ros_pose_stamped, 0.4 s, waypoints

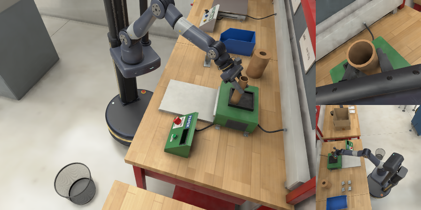R 757 290 1112, 75 31 -59, 38 -92 0, 39. Camera 1186 -395 1831, -56 30 -77, 46 89 1
pose: {position: {x: 0.7566, y: 0.2901, z: 1.1119}, orientation: {x: -0.874, y: -0.174, z: -0.445, w: 0.090}}
gripper: {position: 0.0388}

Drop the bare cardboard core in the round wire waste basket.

pose: {position: {x: 0.7557, y: 0.2901, z: 1.1288}, orientation: {x: -0.874, y: -0.174, z: -0.445, w: 0.091}}
gripper: {position: 0.0340}
